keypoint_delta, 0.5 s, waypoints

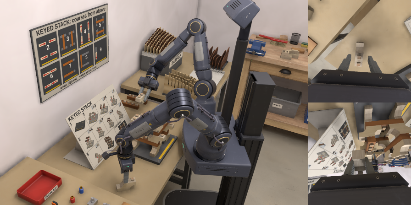R -15 874 1491, -34 62 -71, 90 0 -43, 29. L -74 1022 1032, 0 100 0, -29 0 96, 52. Base. Camera 1105, 3 52 86, 100 -6 0

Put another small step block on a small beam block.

R519521435526500488474500513 L500500500 B500500500
